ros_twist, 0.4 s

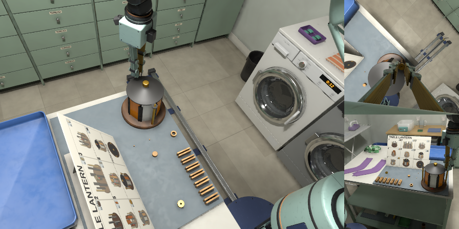R 424 -840 1010, 0 -1 -100, -80 -60 0, 22. Camera 712 -230 1686, -38 -43 -82, -86 48 15

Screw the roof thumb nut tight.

twist: {linear: {x: 0.002, y: 0.004, z: 0.000}, angular: {x: 0.02, y: 0.00, z: 0.81}}
gripper: {position: 0.037}
